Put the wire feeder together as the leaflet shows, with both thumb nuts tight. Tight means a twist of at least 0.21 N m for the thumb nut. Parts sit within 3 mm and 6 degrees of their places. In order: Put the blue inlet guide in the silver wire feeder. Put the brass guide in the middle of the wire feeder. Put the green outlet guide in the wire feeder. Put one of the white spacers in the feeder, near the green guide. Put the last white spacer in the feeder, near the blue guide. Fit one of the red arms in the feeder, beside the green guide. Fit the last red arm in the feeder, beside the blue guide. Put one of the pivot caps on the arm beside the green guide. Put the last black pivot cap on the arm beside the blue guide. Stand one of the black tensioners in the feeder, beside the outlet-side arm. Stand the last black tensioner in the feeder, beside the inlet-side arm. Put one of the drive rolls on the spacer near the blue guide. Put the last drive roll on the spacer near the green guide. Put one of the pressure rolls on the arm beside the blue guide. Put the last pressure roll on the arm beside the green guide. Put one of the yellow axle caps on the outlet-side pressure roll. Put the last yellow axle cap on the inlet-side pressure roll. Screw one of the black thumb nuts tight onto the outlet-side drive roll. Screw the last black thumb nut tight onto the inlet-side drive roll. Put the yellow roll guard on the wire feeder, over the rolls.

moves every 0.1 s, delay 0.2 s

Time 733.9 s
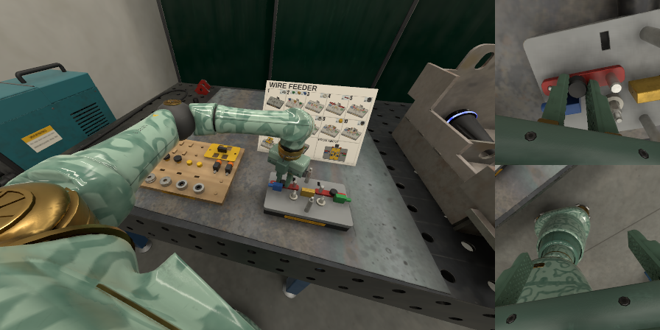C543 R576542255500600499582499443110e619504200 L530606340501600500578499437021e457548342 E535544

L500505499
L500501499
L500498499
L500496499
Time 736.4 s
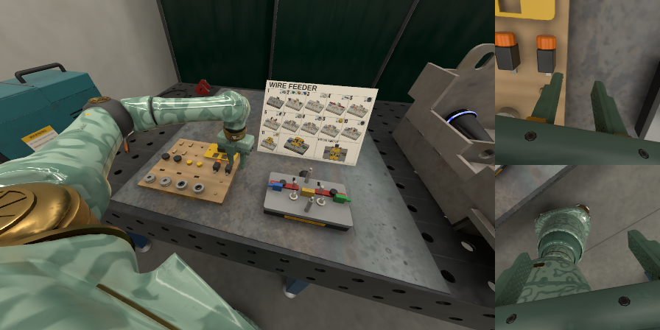C543 R576542255500600499582499443110e619504200 L489604360501600500593499464034e421545337 E535544

L468507515500493501500
L479506509500495501500
L490503504
L497500501
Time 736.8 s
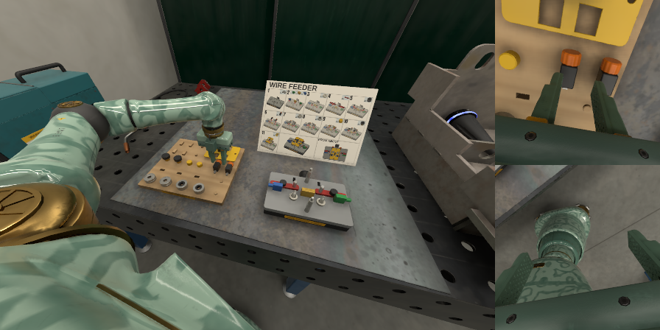C543 R576542255500600499582499443110e619504200 L472607367500600500597500475034e410545332 E535544

hold
hold
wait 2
L499505499
L499511498
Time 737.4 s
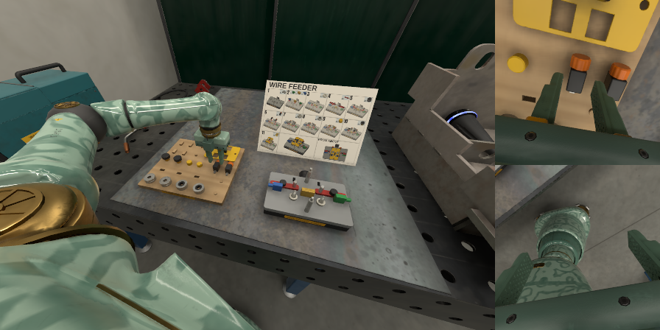C543 R576542255500600499582499443110e619504200 L471607368500600500597500476034e408545331 E535544

L499513498
L500512499
L499507499
L500502499501500499500
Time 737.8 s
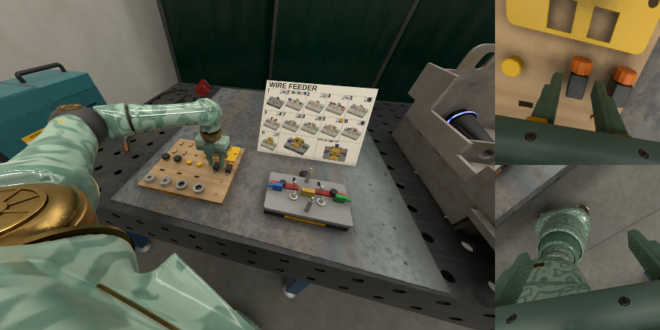C543 R576542255500600499582499443110e619504200 L470612368500600500597500476034e408546331 E535544

hold
L499499500500500500476
hold
hold
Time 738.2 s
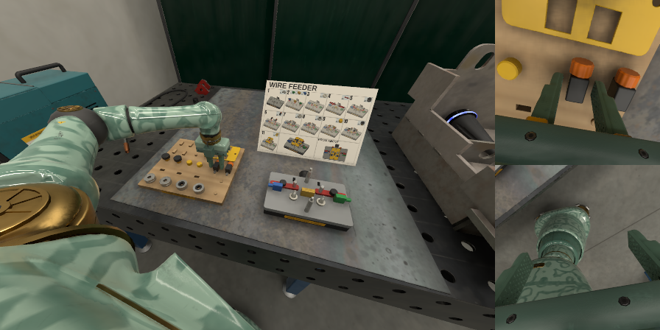C543 R576542255500600499582499443110e619504200 L470613368501600501597500476034e408547331 E535544

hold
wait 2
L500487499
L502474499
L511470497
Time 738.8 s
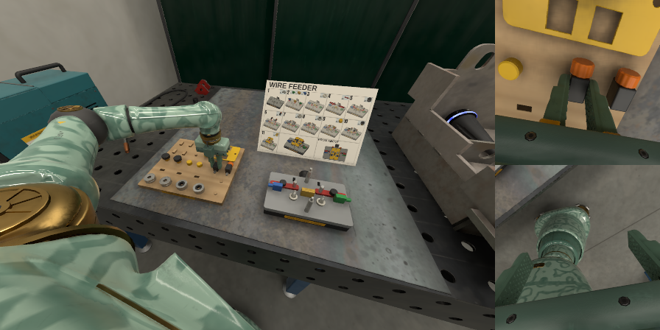C543 R576542255500600499582499443110e619504200 L470613367500600500597500476019e408546331 E535544

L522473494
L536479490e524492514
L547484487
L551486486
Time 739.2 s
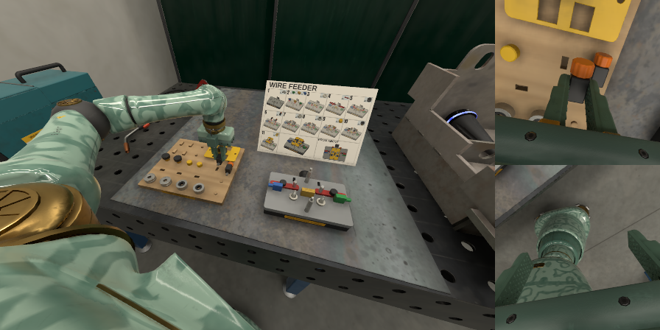C543 R576542255501600499582499443110e619504200 L475602366501600500597500476019e411544332 E535544

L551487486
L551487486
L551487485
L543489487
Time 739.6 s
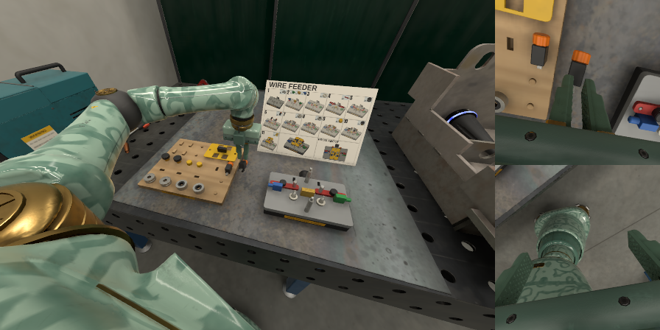C543 R576542255501600499582499443110e619504200 L499595360500600500597500476009e427541339 E535544

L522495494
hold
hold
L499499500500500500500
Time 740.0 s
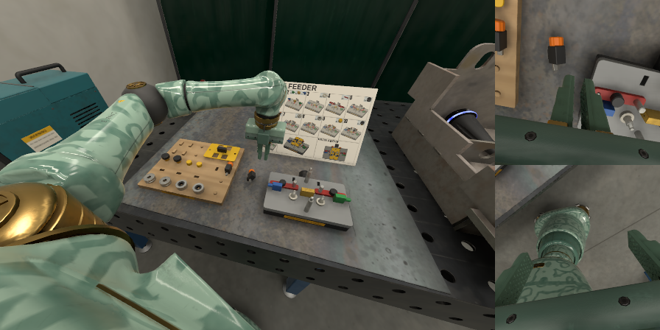C543 R576542255500600499582499443110e618504200 L513591356500600500597500476009e442539343 E535544

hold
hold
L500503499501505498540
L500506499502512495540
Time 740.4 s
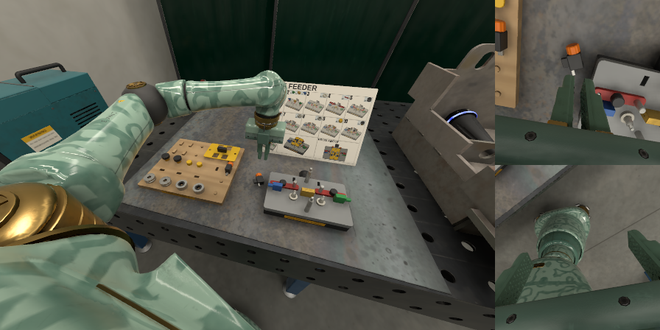C543 R576542255500600499582499443110e619504200 L513591356500600500597500477009e442539343 E535544

L500510500503520492540
L501513500505526489513
L501515500508530487500
L501516500510532487500
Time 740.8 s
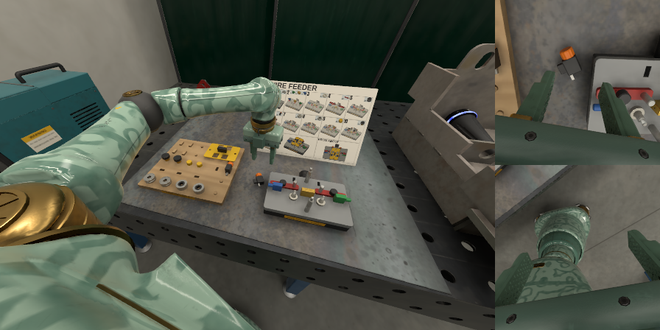C543 R576542255500600499582499443110e619504200 L514595356509600503589493455056e438543342 E535544

L500516500511532487500
L500516500513531488500
L501515500515529489500
L501513500515527490500
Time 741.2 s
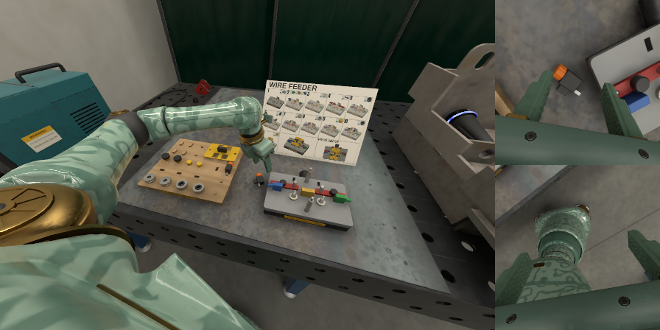C543 R576542255500600499582499443110e619504200 L514602356531595508556489418056e427553338 E535544

L501510500512520492500
L500507500508513495500
L500503499504507497500
hold
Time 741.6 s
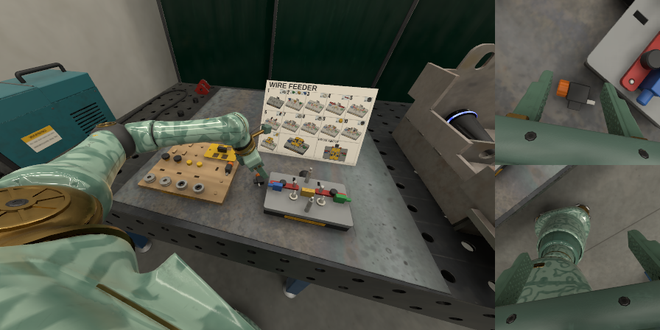C543 R576542255500600499582499443110e619504200 L515607356547588513523502403056e419558334 E535544

hold
hold
L499505500
L499511500
L500515499
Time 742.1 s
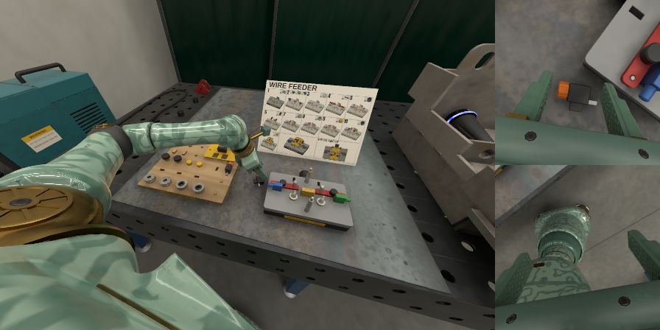C543 R576542255500600499582499443110e619504200 L515608356549586513519504402056e417559333 E535544

L500517499
L500516500
L500513499
L500506499
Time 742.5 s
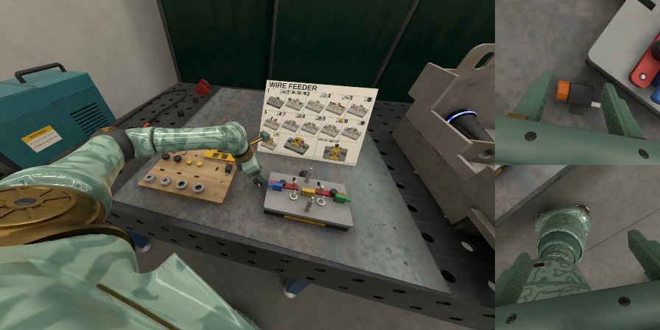C543 R576542255500600499582499443110e619504200 L515614356549586513519504402056e417561332 E535544

hold
L499500500
L499500500500500500478
hold
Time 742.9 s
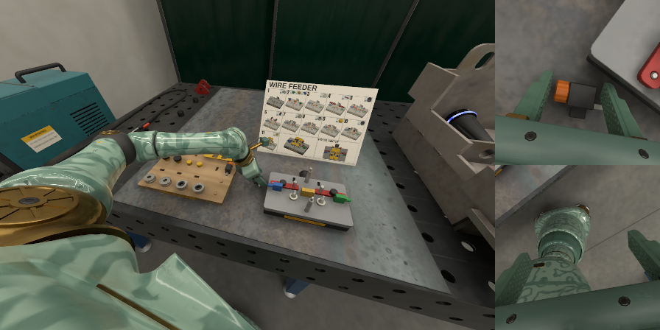C543 R576542255500600499582499443110e619504200 L515617356549586513519503402056e418563332 E535544

hold
hold
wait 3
Le501512496
Le501523491
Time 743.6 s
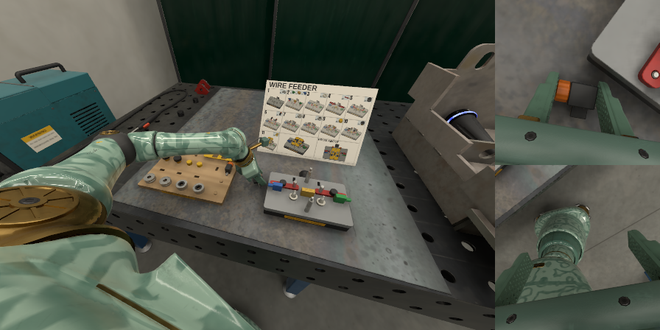C543 R576542255500600499582499443110e619504200 L515618356549586512519503402043e418563332 E535544

L500500499e503526490
Le505526489
Le507527487
Le509528486
